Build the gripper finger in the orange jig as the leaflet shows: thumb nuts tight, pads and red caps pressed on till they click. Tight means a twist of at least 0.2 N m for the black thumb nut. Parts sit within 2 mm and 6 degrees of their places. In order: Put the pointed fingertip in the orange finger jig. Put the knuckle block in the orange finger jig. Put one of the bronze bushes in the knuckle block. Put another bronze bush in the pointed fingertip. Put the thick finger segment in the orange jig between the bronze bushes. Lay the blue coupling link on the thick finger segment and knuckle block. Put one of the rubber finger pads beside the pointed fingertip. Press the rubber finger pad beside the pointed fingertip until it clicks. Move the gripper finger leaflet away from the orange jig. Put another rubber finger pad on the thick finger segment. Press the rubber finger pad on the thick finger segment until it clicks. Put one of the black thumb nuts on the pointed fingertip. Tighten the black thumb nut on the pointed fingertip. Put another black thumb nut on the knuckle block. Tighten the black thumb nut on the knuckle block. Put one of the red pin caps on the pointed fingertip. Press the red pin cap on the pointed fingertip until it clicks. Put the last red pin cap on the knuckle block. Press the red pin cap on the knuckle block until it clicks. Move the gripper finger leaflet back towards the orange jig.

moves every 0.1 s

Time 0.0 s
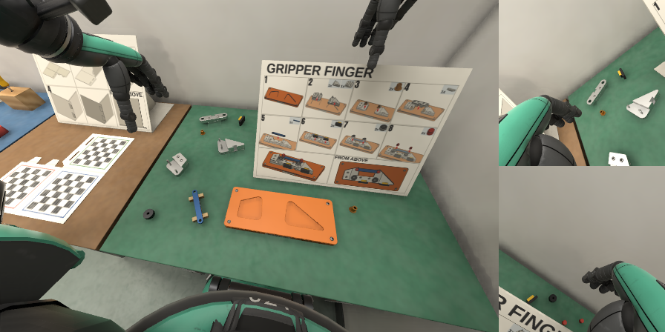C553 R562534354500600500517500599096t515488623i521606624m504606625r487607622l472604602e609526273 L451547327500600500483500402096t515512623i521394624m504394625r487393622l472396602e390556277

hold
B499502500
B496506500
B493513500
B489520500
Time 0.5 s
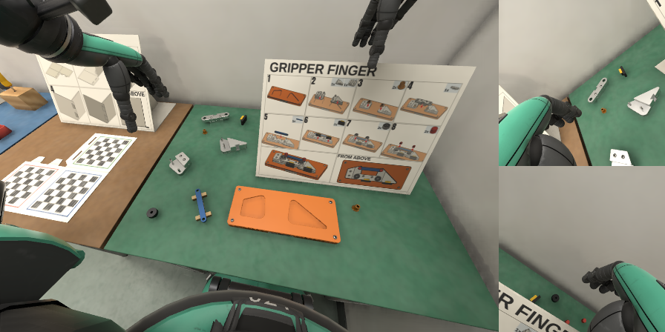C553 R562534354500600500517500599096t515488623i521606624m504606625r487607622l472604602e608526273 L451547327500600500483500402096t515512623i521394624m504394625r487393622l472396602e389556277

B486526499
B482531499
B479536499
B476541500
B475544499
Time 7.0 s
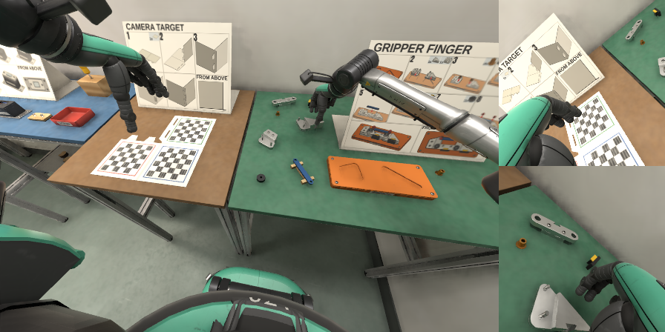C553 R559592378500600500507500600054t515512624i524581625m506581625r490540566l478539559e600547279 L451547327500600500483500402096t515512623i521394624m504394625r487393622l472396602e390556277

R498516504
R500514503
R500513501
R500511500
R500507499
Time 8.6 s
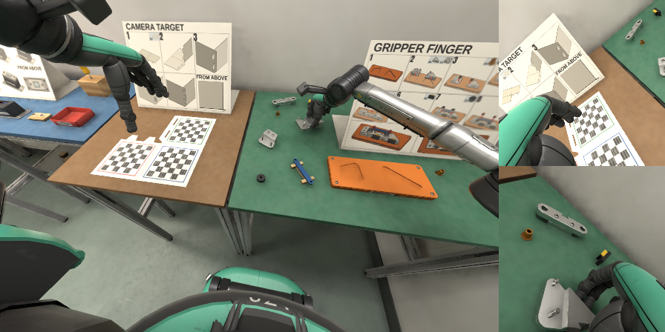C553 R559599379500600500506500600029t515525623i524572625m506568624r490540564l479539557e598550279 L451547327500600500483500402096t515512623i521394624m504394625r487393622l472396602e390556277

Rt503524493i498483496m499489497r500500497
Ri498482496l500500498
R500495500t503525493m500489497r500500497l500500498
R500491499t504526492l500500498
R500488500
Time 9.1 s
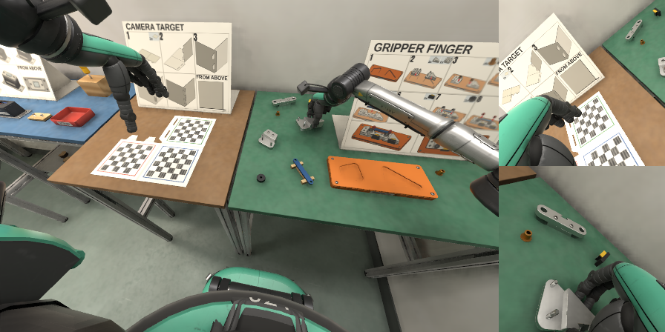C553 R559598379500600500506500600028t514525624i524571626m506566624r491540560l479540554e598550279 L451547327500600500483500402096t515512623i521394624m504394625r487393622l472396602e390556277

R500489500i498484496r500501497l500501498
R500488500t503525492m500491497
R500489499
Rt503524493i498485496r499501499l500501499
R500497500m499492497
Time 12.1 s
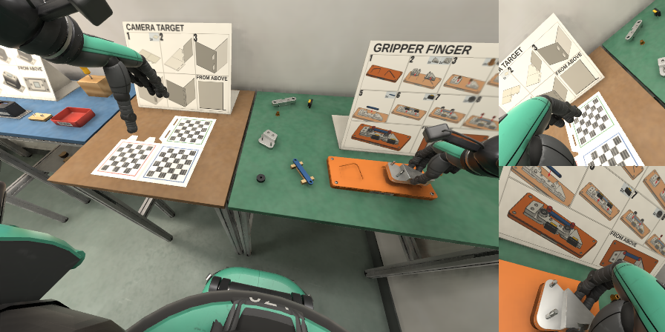C553 R608592314498600501551500586028t515525624i524571626m506566624r490543556l478542551e630531214 L451547327500600500483500402096t515512623i521394624m504394625r487393622l472396602e390556277

R500502500500500500500
R500499500
hold
R500499500t504522494i498485496
R500500501
R500502502501500500500
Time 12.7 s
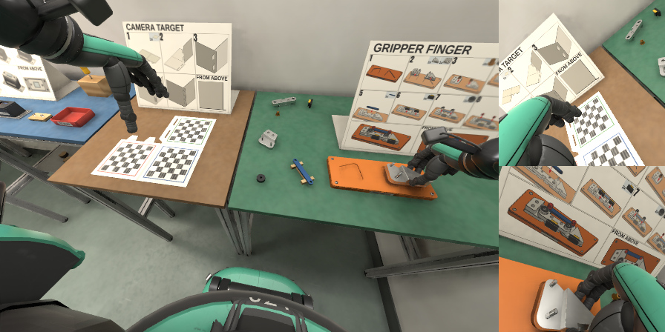C553 R609593314498600501551500586028t515525624i524571626m506566624r490543556l478542551e630531214 L451547327500600500483500402096t515512623i521394624m504394625r487393622l472396602e390556277

R500503502
R500503502501501500500
hold
hold
hold
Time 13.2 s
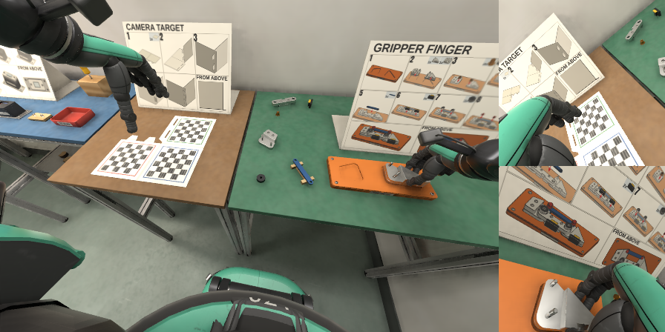C553 R609594315498600502552499585028t515525624i524571626m506566624r490543556l478542551e630531214 L451547327500600500483500402096t515512623i521394624m504394625r487393622l472396602e390556277

R500501500500498501500
R500502500500497502500
R500503499
R500503499
R500503499
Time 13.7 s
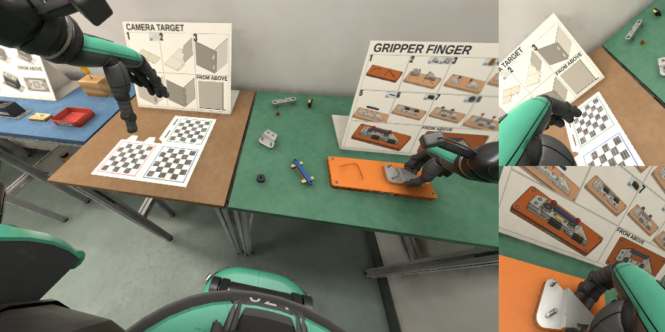C553 R609595315497600502550500587028t516525624i524571626m506566624r490543556l478542551e630531214 L451547327500600500483500402096t515512623i521394624m504394625r487393622l472396602e390556277

R500504500
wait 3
Rt502517495i498489497m500495498
Rt500506499i499496499m500498499
Rt500499500i500501500m500501500
Rt500499500i501501500m500501500
Rt500498500i500502500m500502500
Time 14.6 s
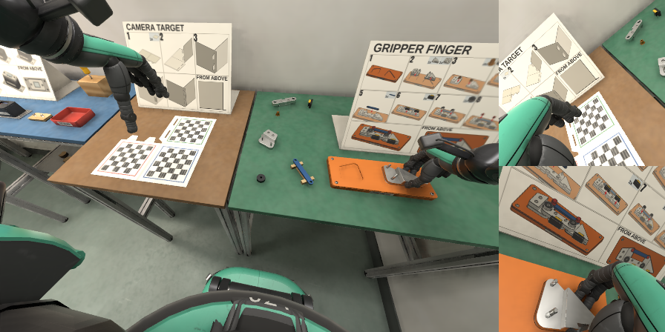C553 R609596315497600502550500587032t515523624i524572626m506567624r490543556l478542551e630531214 L451547327500600500483500402096t515512623i521394624m504394625r487393622l472396602e390556277

Rt500498500i500502500m500502500
Rt500494500i500505500m500506500r500499501l500499501
R500500500t500494500i500506500m500508501r500497503
Ri500503500m500507501r500498506l501498505
Rl501499504
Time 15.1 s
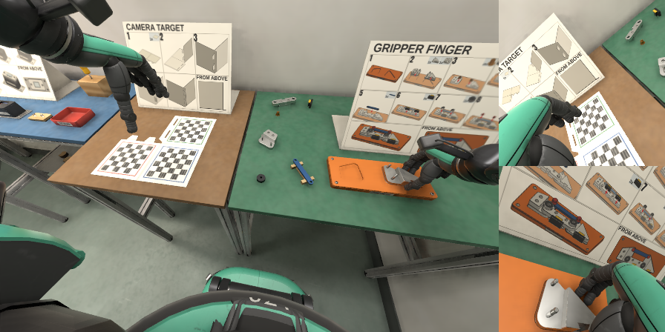C553 R609597315497600502550500587045t515517624i524578626m506575625r490540559l478540553e630531214 L451547327500600500483500402096t515512623i521394624m504394625r487393622l472396602e390556277

R500499500m500502500r500500503l501498504
R500494500r500500502l500500504
R500489500m500501500r500500502l500500504
R500486500r500500502
R500485499r500500502
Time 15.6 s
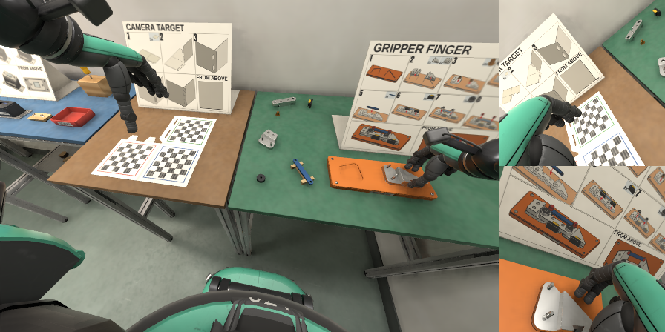C553 R609592315497600502550500587047t515516624i524578626m506578625r490540564l478539559e630531214 L451547327500600500483500402096t515512623i521394624m504394625r487393622l472396602e390556277

R500486499r500500502
R500488500
R499492500
hold
hold
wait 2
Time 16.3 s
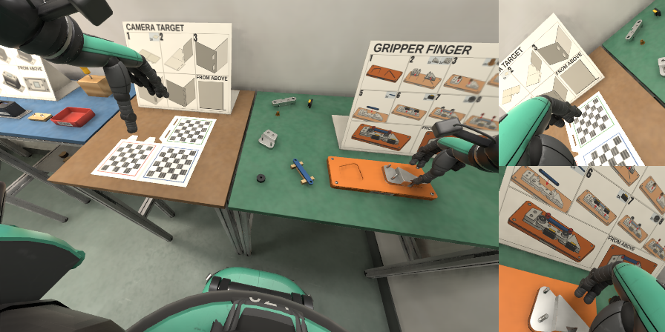C553 R609588315497600502550500587047t515516624i524578626m506578625r490540566l479539560e630530213 L451547327500600500483500402096t515512623i521394624m504394625r487393622l472396602e390556277

R492497505
R482495511500501500500i500499500
R468496517499502499500
R459498522499504499500t500501500
R452500526500504499500m500499500e495525554
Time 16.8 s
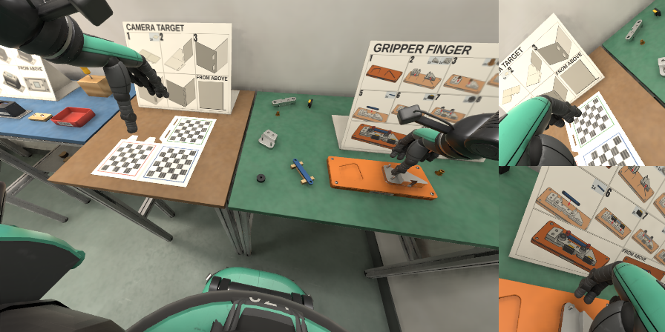C553 R595587322497600501553500585046t515516624i524577626m506578625r490540566l479539560e630537225 L451547327500600500483500402096t515512623i521394624m504394625r487393622l472396602e390556277

R451500527500504500500m500501500
R455500525500504500500m500499500
R461500520499503500500
R471500515500502499500
R477499511500502499500
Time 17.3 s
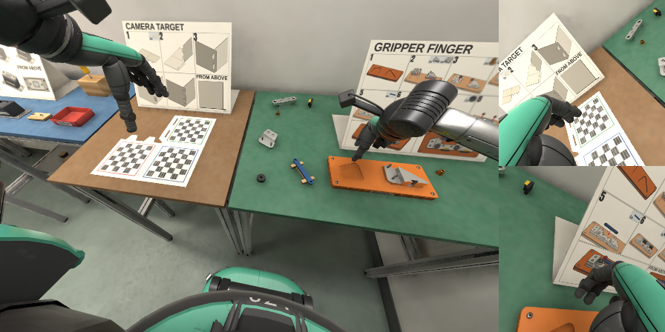C553 R577587332498600501557500582045t515517624i524577626m506577625r490540566l479539560e623546249 L451547327500600500483500402096t515512623i521394624m504394625r487393622l472396602e390556277

R477500511500502500500
R471500514500502500500i500499500
R464500519500503500500
R458499521500504499500
R461500520500503499500
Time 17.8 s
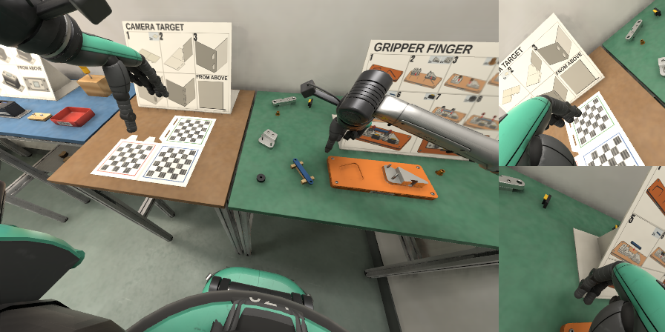C553 R559587341499600501562500579045t515517624i524576626m506577625r490540566l479539560e612550266 L451547327500600500483500402096t515512623i521394624m504394625r487393622l472396602e390556277

R469500516500502499500e475498528
R477499513500502500500e482490521
R478499511e484485519
R472499515500502500500e477485523
R463500519500503500500e467483528
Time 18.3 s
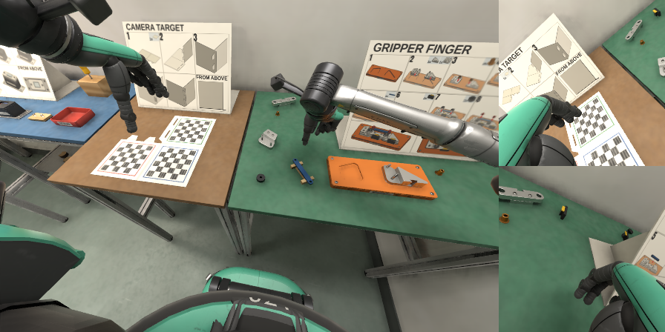C553 R545587349499600500565500576044t515517624i524576626m506577625r490540566l479539560e601545278 L451547327500600500483500402096t515512623i521394624m504394625r487393622l472396602e390556277

R455500524500504500500e456486531
R451499526500504500500
R452499525500504500500
R457501522500504500500e450490519
R470507515e465493511
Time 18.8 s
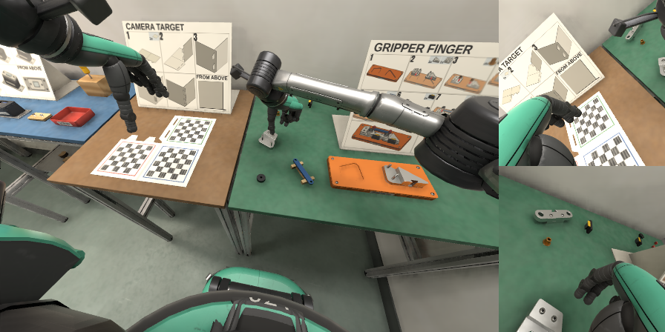C553 R523587361500600499570501571044t515517624i524576626m506577625r490540566l479539560e577540291 L451547327500600500483500402096t515512623i521394624m504394625r487393622l472396602e390556277

R483512509501501500500e480499505
R494510503
hold
hold
hold
hold
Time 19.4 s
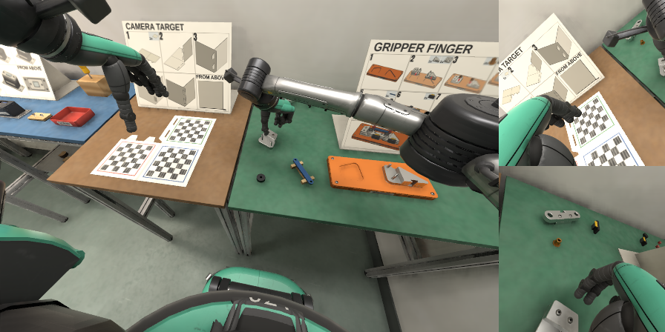C553 R520590362500600500570500571044t515517624i524576626m506577625r490540566l479539560e571540293 L451547327500600500483500402096t515512623i521394624m504394625r487393622l472396602e390556277

R500507501500501500500
R500513502500502500500
R500516502
R500514500
R501512500
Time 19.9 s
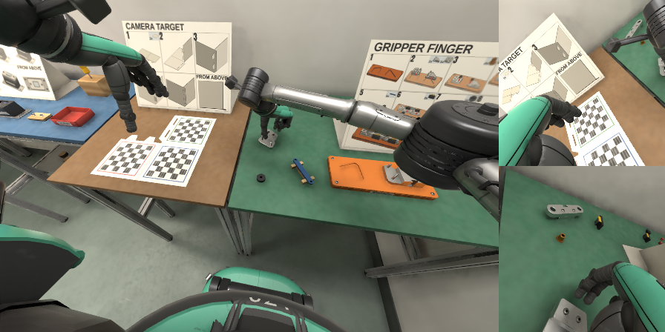C553 R520596363500600500571500570044t515517624i524576626m506577625r490540566l479539560e570542293 L451547327501600500483500402096t515512623i521394624m504394625r487393622l472396602e390556277

R500510500
R500506500
R500503499
hold
Rt500502500i500497500m500498500
Rt500508500i500491500m500492500
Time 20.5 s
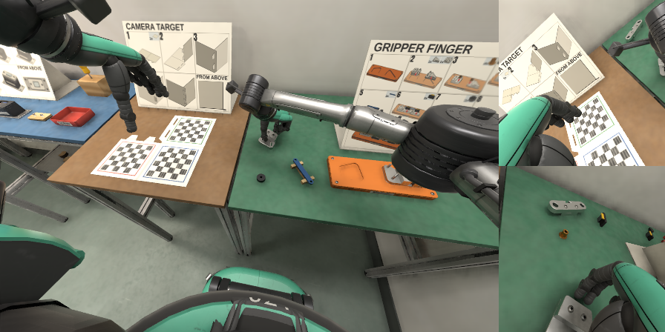C553 R520599363500600500571500570044t515517624i524576626m506577625r490540566l479539560e570543293 L451547327501600500483500402096t515512623i521394624m504394625r487393622l472396602e390556277

Rt500512500i500487500m500489500
Ri500492500m500489500
Rt500510500i500499499m500496500
Rt501508498i499494498m500497498r500500499l500500499
Rt502519493i498488496m500492496r500500497l501500497
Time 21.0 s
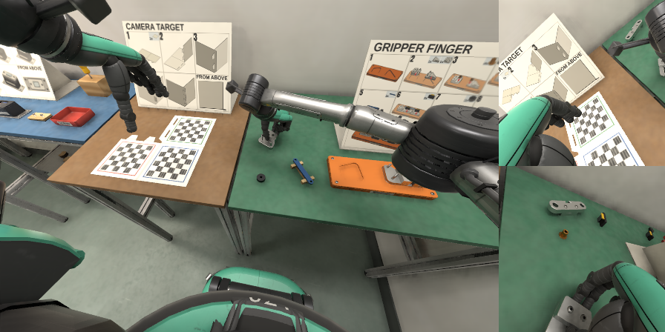C553 R520598363499600500571501570024t515527624i524566625m506567625r490540565l478539559e570543293 L451547327500600500483500402096t515512623i521394624m504394625r487393622l472396602e390556277

Rt503528489i498482495m499486494
Rr500500497
Rt503529489i498482494m499486494r500500497l501500498
R500500500l500500498
R499497499m500486495r500500497l500500498
R499493499r500500497l500500498
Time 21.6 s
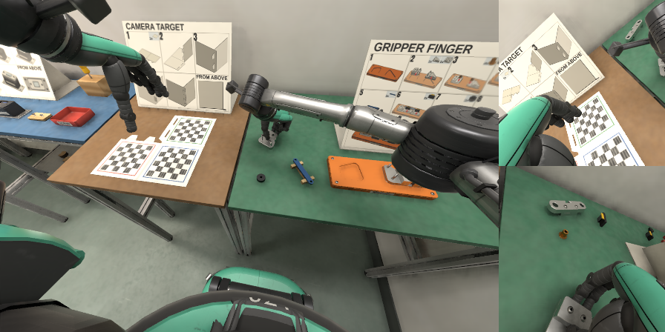C553 R520599363500600500571500570022t515528624i524565625m506565624r490540561l479539555e570543293 L451547327500600500483500402096t515512623i521394624m504394625r487393622l472396602e390556277

R499489499
R500488500t503527490i497485495m499488495r500501498l500501498
R500487500t503526491l500501498
R501488501t503524492i498486496m499489496
Rr499501499l500501499
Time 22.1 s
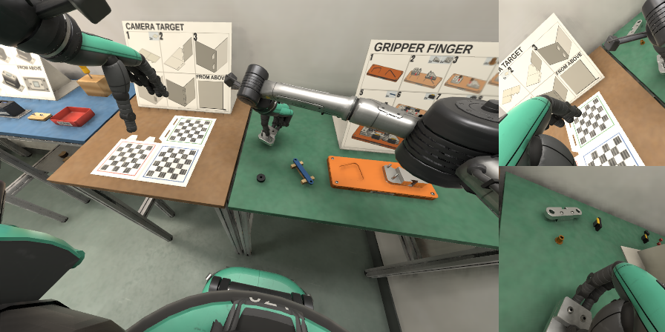C553 R520593363500600500571500570022t515527624i524565625m506565625r490541557l479540552e570541293 L451547327501600500483500402096t515512623i521394624m504394625r487393622l472396602e390556277

R500497500t503523492i498486496l500501499
Ri498487496m499490496r500501499
Rt502522493r500502499l500501499
Rt502521493
R500494500i498488496
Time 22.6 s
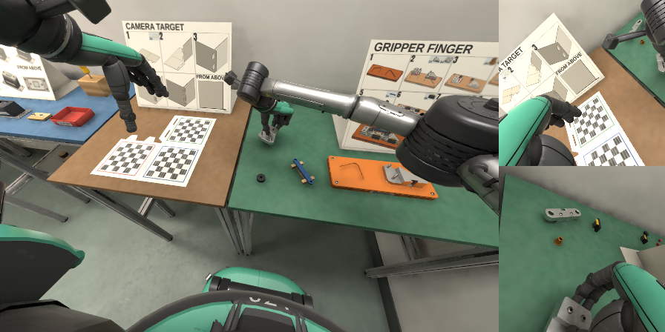C553 R520592363500600500571500570022t515527624i524564626m506565625r490543556l478542551e570540293 L451547327500600500483500402096t515512623i521394624m504394625r487393622l472396602e390556277

R501484500m500491496
R500471499500496502500
R498462497500491504500t503523493i498487496m500490496
R495456495500484508500
R492453494500479510500t503524492
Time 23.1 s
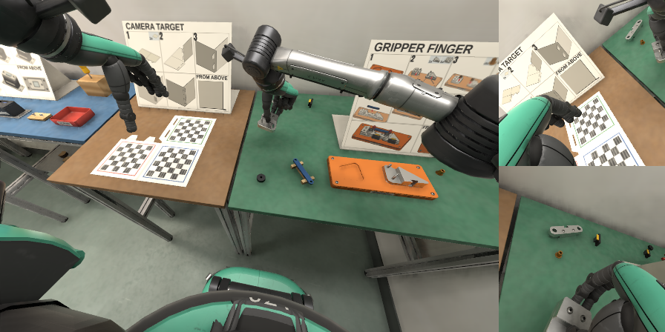C553 R518576362492600500559505580022t515527624i524564626m506565625r490543556l478542551e575534292 L451547327501600500483500402096t515512623i521394624m504394625r487393622l472396602e390556277

R491449494500475512500e526490492
R490446493500472514500
R492446494500472514500
R492449495500473514500
R493456496500476512500
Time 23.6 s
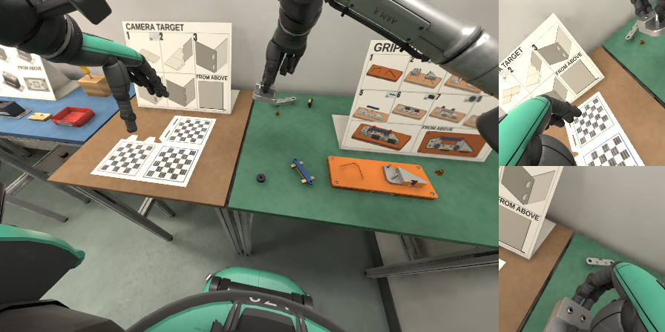C553 R513553359474596492519513597022t515527624i524564626m506565625r490543556l478542551e586529289 L451547327501600500483500402096t515512623i521394624m504394625r487393622l472396602e390556277

R494463496500480511500
R496471497500484508500
R498478497501488506500
R499486498501493504500
R499493499500497502500
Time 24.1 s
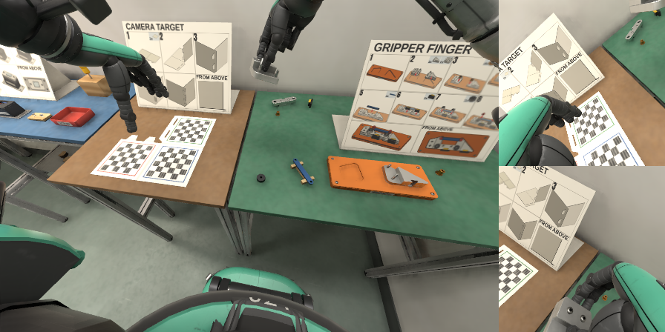C553 R511539357465592485491513599022t515527624i524564626m506565625r490543556l478542551e588528288 L451547327501600500483500402096t515512623i521394624m504394625r487393622l472396602e390556277

R500498500
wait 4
R500500499
hold
hold
R500500500
hold
hold
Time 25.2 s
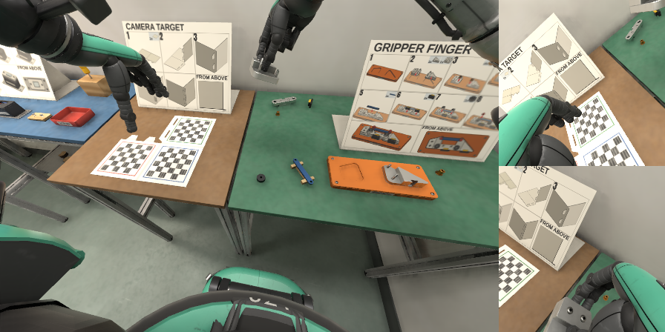C553 R510539357465592485491513599022t515527624i524564626m506565625r490543556l478542551e588528288 L451547327500600500483500402096t515512623i521394624m504394625r487393622l472396602e390556277

R502502497497502504500
R504506495494504509500
R507510493491506514500
R506510492490507515500
R505508493491506513500
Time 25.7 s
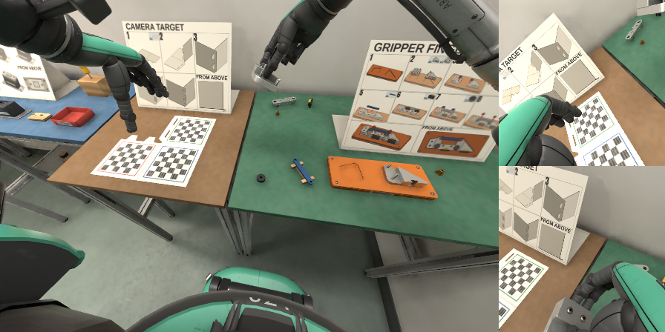C553 R512543354447582478497524597022t515527624i524564626m506565625r490543556l478542551e593534285 L451547327500600500483500402096t515512623i521394624m504394625r487393622l472396602e390556277

R502504494493504510500
R502503495493504509500
R502503493492505510500
R502503491490507515500
R502502488487508519500
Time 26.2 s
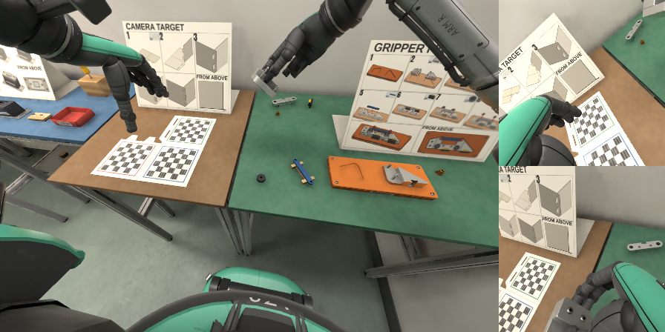C553 R512544350429565473499537593022t515527624i524564626m506565625r490543556l478542551e597540282 L451547327501600500483500402096t515512623i521394624m504394625r487393622l472396602e390556277

R502499486483510524500
R500494485480512527500
R499490485479513529500
R499485487479513530500
R500482489478513530500
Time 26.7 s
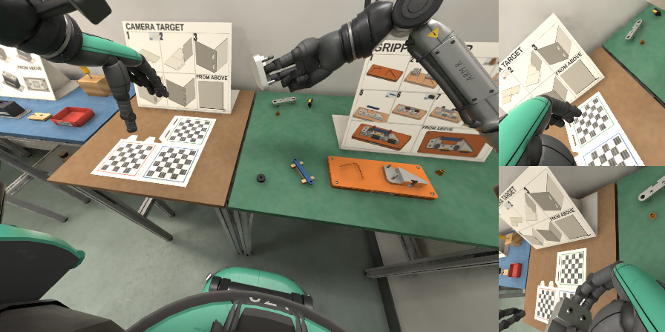C553 R511538343404515478492565576022t515527624i524564626m506565625r490543556l478542551e604553273 L451547327501600500483500402096t515512623i521394624m504394625r487393622l472396602e390556277

R501479492478513530500
R503477494478513530500
R504476497477513529500
R506476499477513529500
R507478502477513529500
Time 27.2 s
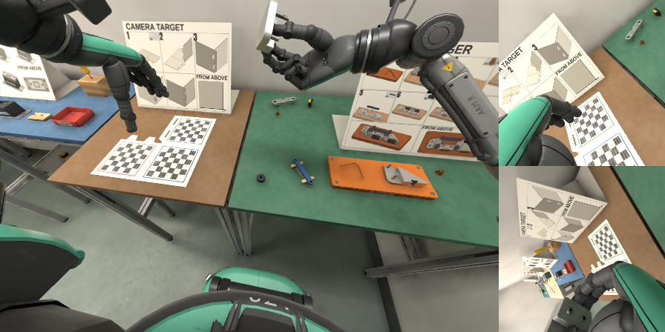C553 R513524343408461506469581550022t515527624i524564626m506565625r490543556l478542551e608561265 L451547327501600500483500402096t515512623i521394624m504394625r487393622l472396602e390556277

R510480504476513528500
R512483507476513527500
R514486509475514527500
R515490509475515526500
R515495509474514524500e513488490
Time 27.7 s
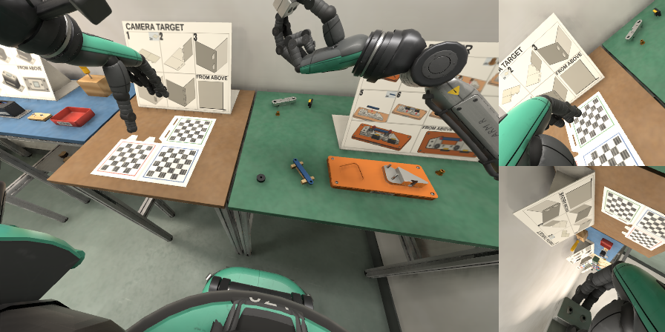C553 R520517348436437544444577529022t515527624i524564626m506565625r490543556l478542551e612562258 L451547327501600500483500402096t515512623i521394624m504394625r487393622l472396602e390556277

R515499509475513522500e504500494
R515506509473514521500e494516496
R516513509471515521500
R518517507471516519500
R518521505472515517500
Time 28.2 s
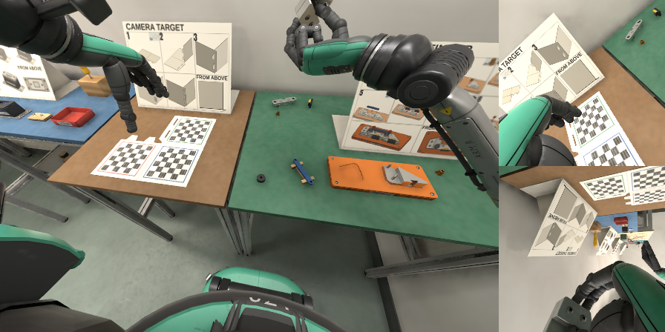C553 R531523354477454586422561512022t515527624i524564626m506565625r490543556l478542551e610568256 L451547327500600500483500402096t515512623i521394624m504394625r487393622l472396602e390556277

R515521503476513513500
R510520502480510509500
R506516500485507506500
R504511499490505504500
R504511499490505504500
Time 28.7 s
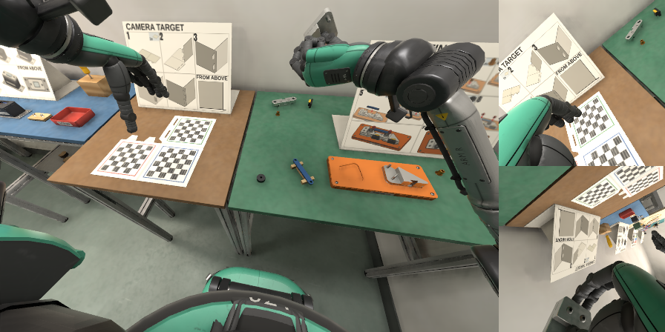C553 R536532354494478597416553507022t516527624i524564626m506565625r490543556l478542551e604574257 L451547327500600500483500402096t515512623i521394624m504394625r487393622l472396602e390556277

R506515498487506504500e502497501
R508523496481508505500e504495501
R512530494476510506500e502496502
R514536489471512507500e499499503
R516541484467513507500
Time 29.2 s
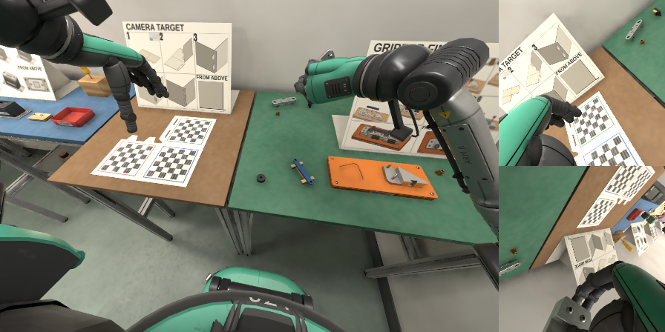C553 R541548351511518598411546502022t516527624i524564626m506565625r490543556l478542551e605573257 L451547327500600500483500402096t515512623i521394624m504394625r487393622l472396602e390556277

R518541480464513506500
R520540478463513506500
R519534477466512506500
R518528478470510506500
R515520482476508505500
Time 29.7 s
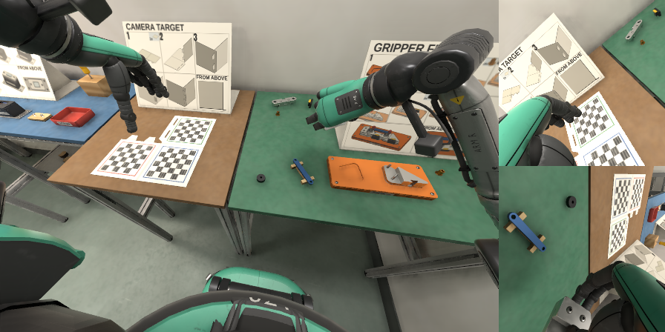C553 R551567339523569569406535497022t516527624i524564626m506565625r490543556l478542551e605572258 L451547327501600500483500402096t515512623i521394624m504394625r487393622l472396602e390556277

R511514487481506504500
R508510491486505503500
R507507493490504503500
R509507492488505504500
R512508490485506506500
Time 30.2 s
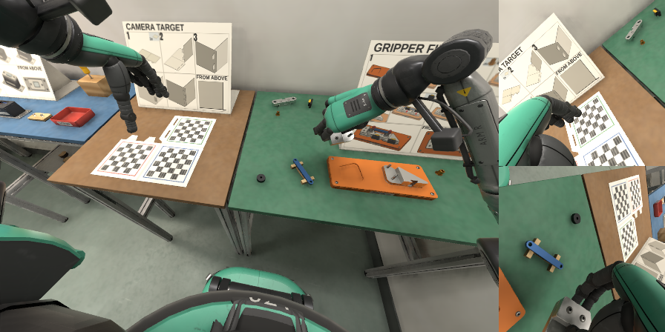C553 R555573334523583551404529497022t516527624i524564626m506565625r490543556l478542551e605572258 L451547327501600500483500402096t515512623i521394624m504394625r487393622l472396602e390556277

R517509487479509509500e506496498
R523509485475511512500e515487493
R527506486474513514500e517486491
R528504488477514515500e515489489
R523508491481512513500e513493487
